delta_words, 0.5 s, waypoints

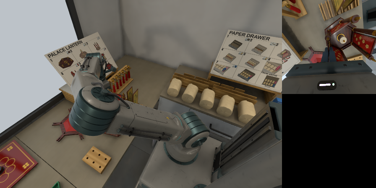R -207 532 534, 0 100 0, 71 0 -71, 3. Base. Camera 1525, 1 70 72, 100 -1 0

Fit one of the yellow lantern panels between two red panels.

R down 8 close 2 B500500500
